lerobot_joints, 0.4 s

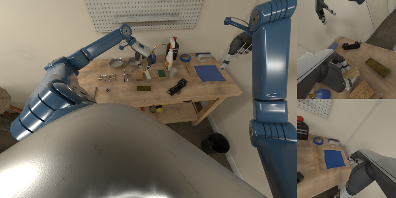R joints 61 2 -35 90 16 -109 37, 833 21 1193, 0 0 -100, 100 0 0, 136, tips 21 -15 175, 30 148 177, 6 149 178, -18 150 173, -40 147 146. L joints 22 68 -14 96 99 -75 -53, 648 523 1012, 3 0 -100, -47 88 -2, 29, tips 21 -42 177, 33 -91 178, 9 -92 178, -15 -60 80, -31 -60 73. Torso joints 455. Camera 115 50 1557, 45 36 -82, 62 -78 0
{"right_j1.pos": 61.2, "right_j2.pos": 2.1, "right_j3.pos": -35.0, "right_j4.pos": 90.4, "right_j5.pos": 16.1, "right_j6.pos": -108.6, "right_j7.pos": 37.3, "right_grip.pos": 100, "right_thumb_x.pos": 21.2, "right_thumb_y.pos": -15.4, "right_thumb_z.pos": 175.3, "right_index_x.pos": 29.9, "right_index_y.pos": 148.4, "right_index_z.pos": 177.0, "right_middle_x.pos": 5.6, "right_middle_y.pos": 149.1, "right_middle_z.pos": 178.0, "right_ring_x.pos": -17.8, "right_ring_y.pos": 149.7, "right_ring_z.pos": 172.7, "right_little_x.pos": -39.9, "right_little_y.pos": 147.0, "right_little_z.pos": 145.9, "left_j1.pos": 21.6, "left_j2.pos": 68.5, "left_j3.pos": -14.5, "left_j4.pos": 95.6, "left_j5.pos": 99.3, "left_j6.pos": -74.8, "left_j7.pos": -53.0, "left_grip.pos": 21, "left_thumb_x.pos": 21.3, "left_thumb_y.pos": -41.6, "left_thumb_z.pos": 176.7, "left_index_x.pos": 33.3, "left_index_y.pos": -91.2, "left_index_z.pos": 178.0, "left_middle_x.pos": 9.0, "left_middle_y.pos": -92.2, "left_middle_z.pos": 177.6, "left_ring_x.pos": -14.6, "left_ring_y.pos": -59.9, "left_ring_z.pos": 79.8, "left_little_x.pos": -31.5, "left_little_y.pos": -60.0, "left_little_z.pos": 72.7, "t1.pos": 454.8}

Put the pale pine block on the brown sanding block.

{"right_j1.pos": 61.2, "right_j2.pos": 2.2, "right_j3.pos": -35.0, "right_j4.pos": 90.3, "right_j5.pos": 16.1, "right_j6.pos": -108.6, "right_j7.pos": 37.3, "right_grip.pos": 100, "right_thumb_x.pos": 21.2, "right_thumb_y.pos": -15.4, "right_thumb_z.pos": 175.3, "right_index_x.pos": 29.9, "right_index_y.pos": 148.4, "right_index_z.pos": 177.0, "right_middle_x.pos": 5.6, "right_middle_y.pos": 149.1, "right_middle_z.pos": 178.0, "right_ring_x.pos": -17.8, "right_ring_y.pos": 149.7, "right_ring_z.pos": 172.7, "right_little_x.pos": -39.9, "right_little_y.pos": 147.0, "right_little_z.pos": 145.9, "left_j1.pos": 14.9, "left_j2.pos": 70.5, "left_j3.pos": -11.9, "left_j4.pos": 91.9, "left_j5.pos": 100.2, "left_j6.pos": -70.2, "left_j7.pos": -53.8, "left_grip.pos": 10, "left_thumb_x.pos": 23.2, "left_thumb_y.pos": -59.5, "left_thumb_z.pos": 172.1, "left_index_x.pos": 32.7, "left_index_y.pos": -81.9, "left_index_z.pos": 175.6, "left_middle_x.pos": 8.7, "left_middle_y.pos": -84.7, "left_middle_z.pos": 174.9, "left_ring_x.pos": -14.9, "left_ring_y.pos": -60.3, "left_ring_z.pos": 79.4, "left_little_x.pos": -31.0, "left_little_y.pos": -60.0, "left_little_z.pos": 72.6, "t1.pos": 454.8}
